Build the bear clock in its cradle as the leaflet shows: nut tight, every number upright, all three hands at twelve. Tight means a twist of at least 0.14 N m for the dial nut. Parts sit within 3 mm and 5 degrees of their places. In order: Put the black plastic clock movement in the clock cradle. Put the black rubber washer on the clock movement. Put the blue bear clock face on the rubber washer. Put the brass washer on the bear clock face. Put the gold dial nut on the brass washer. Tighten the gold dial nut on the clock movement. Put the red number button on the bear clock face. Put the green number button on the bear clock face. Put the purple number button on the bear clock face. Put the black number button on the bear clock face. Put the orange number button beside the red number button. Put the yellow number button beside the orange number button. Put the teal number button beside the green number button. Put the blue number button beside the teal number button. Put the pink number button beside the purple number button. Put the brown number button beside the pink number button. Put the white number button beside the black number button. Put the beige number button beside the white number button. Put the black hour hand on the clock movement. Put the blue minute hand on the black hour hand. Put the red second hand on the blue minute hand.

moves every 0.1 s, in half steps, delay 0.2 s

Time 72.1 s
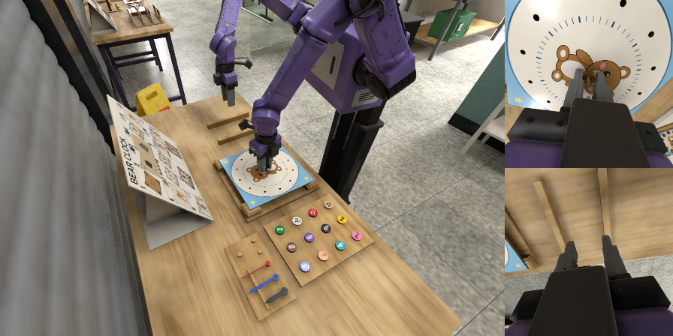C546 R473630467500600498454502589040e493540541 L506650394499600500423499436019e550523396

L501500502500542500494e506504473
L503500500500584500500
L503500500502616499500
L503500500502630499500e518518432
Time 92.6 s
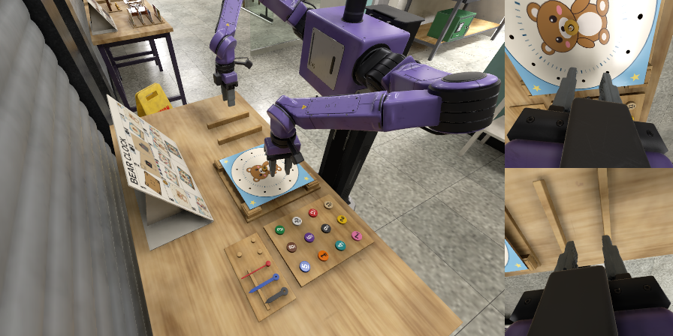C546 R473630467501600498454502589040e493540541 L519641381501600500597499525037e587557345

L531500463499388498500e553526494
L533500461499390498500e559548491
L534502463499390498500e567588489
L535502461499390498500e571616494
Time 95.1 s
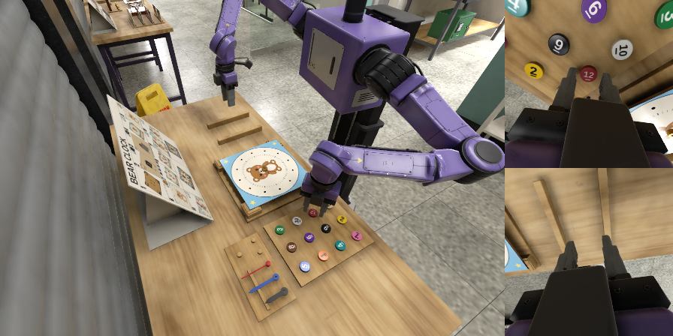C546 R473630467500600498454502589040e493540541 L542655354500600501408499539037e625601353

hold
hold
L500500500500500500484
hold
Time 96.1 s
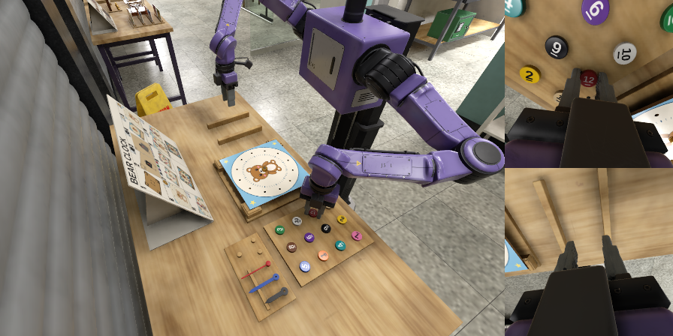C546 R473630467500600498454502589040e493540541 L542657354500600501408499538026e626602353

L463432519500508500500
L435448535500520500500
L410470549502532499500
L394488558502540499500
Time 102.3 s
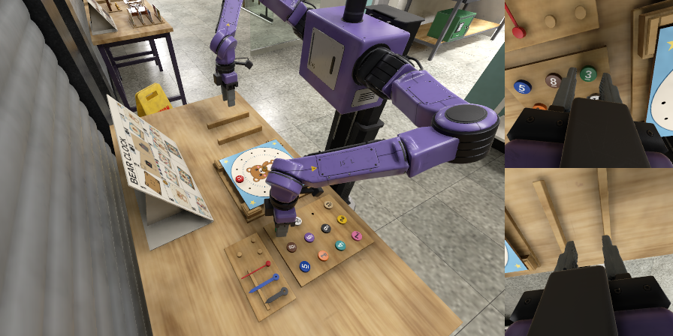C546 R473630467500600499454501589040e493540541 L516654340501600502492499600037e595571342

L501510502
hold
hold
hold
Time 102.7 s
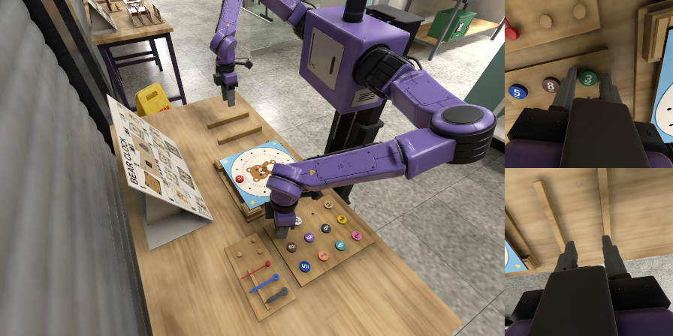C546 R473630467500600499454501589040e493540541 L516657340501600501492499600037e594572342

L500500500500500500484
hold
hold
hold
L500486500
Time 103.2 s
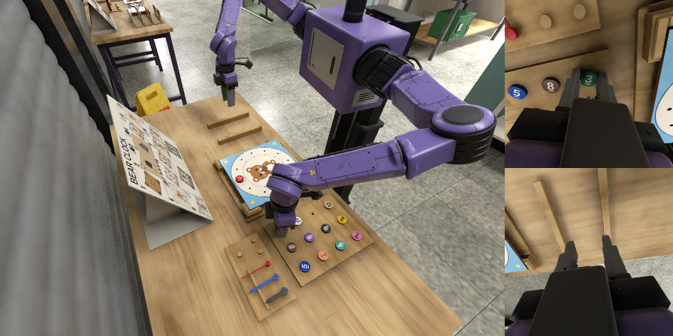C546 R473630467500600499454501589040e493540541 L516657340501600501492499600027e594572342

L500464500500500500490
L500440506
L499426514
L493424535499496498500e508494501
L484432561499490498500e496484501
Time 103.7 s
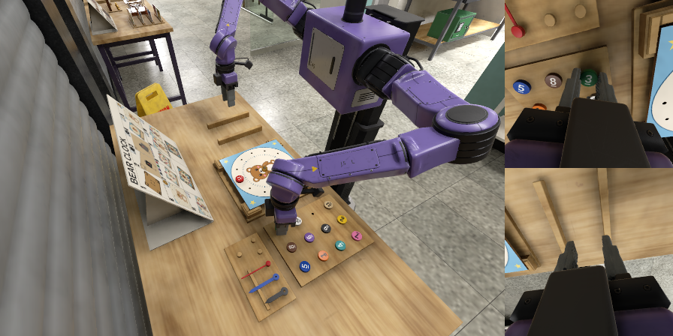C546 R473630467500600499454501589040e493540541 L516652340500600501492499600026e596572342

L475454590499486498500
L468476610500482500500
L464494621502480499500
L464500624503478500500
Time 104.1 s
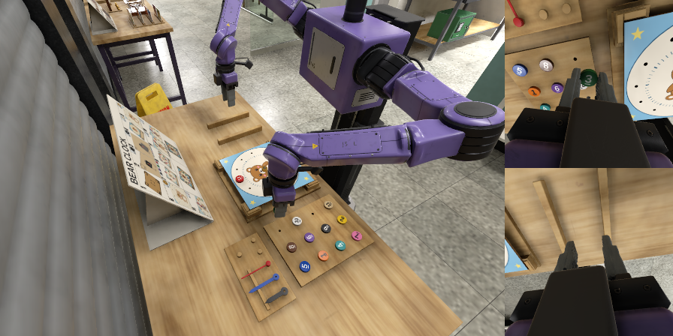C546 R473629467500600499454501589040e493540541 L514641349501600500488500599026e595569342

L466504625501480502500e424460519
L467504629501480502500e417462524
L468504631501480502500e413462531
L467502629501478502500e409460539
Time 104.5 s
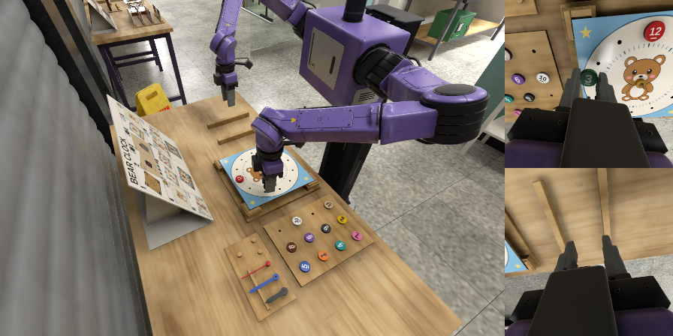C546 R473630467500600499454501589040e493540541 L507640370501600500476500597026e583561344

L468502628501478502500e406466547
L467502629501478502500e405466556
L470508627503480500500e406476560
L470518618503482500500
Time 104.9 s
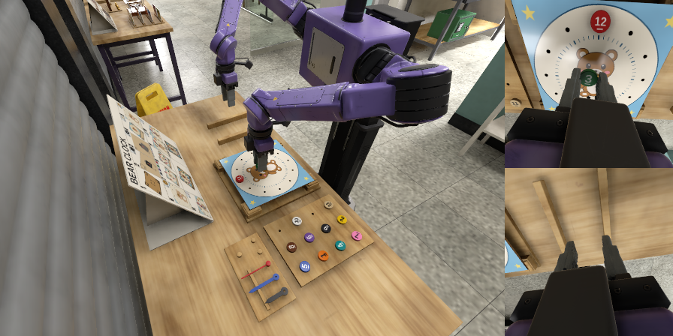C546 R473630467500600499454501589040e493540541 L502640392501600500464500593026e568554351

L475530596503486500500
L483542565
L492540536
L497526515
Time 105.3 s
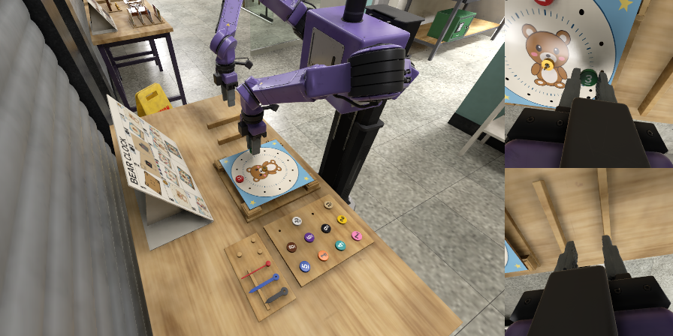C546 R473630467500600499454501589040e493540541 L497643412501600500454500589026e552551361

hold
hold
hold
L499502498
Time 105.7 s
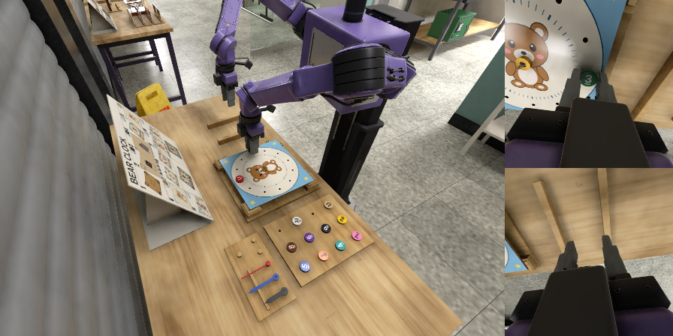C546 R473630467500600499454501589040e493540541 L496648416501600501452499588026e547552364

L497504497
L497508497
L499510498
L500514500e497512497
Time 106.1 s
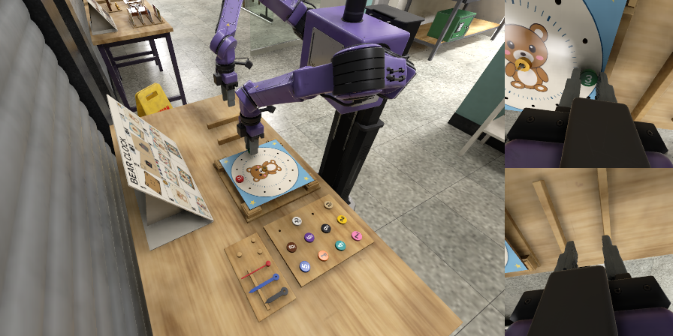C546 R473630467500600499454501589040e493540541 L495649416501600501452499588026e547552364

L500516500
L500516500
hold
L500504500500502500500
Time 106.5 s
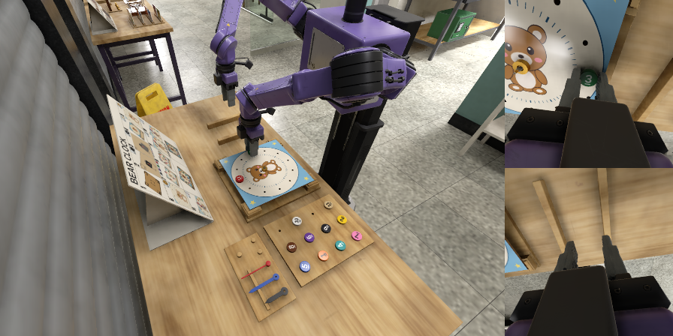C546 R473629467500600499454501589040e493540541 L495650416501600501452499588026e547554364

L500502500
L500500500
hold
hold
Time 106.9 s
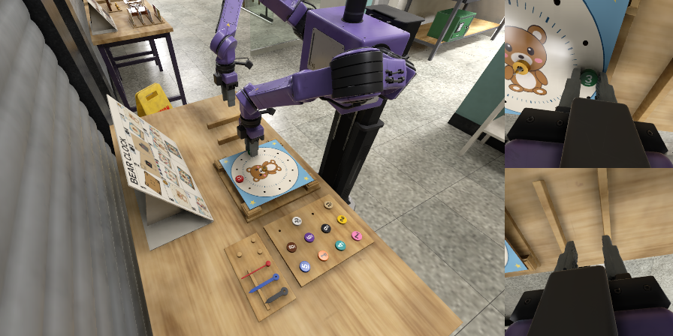C546 R473630467500600499454501589040e493540541 L495650416500600501453499588026e547554364

L500500500500500500514
L500500500500500500511
hold
hold
L500496500
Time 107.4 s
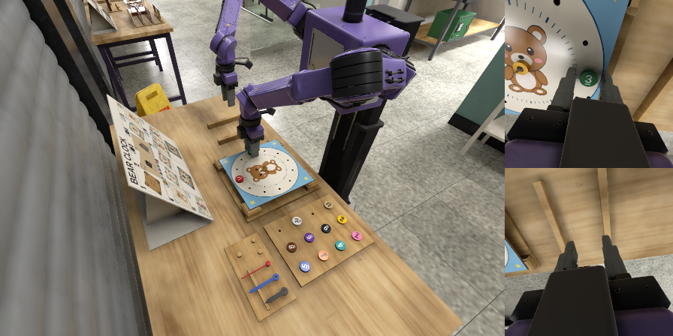C546 R473630467500600499454501589040e493540541 L495650416500600501453499588037e547554364

L500476500
L503456495
L517448467e545480472
L533458437e569490451
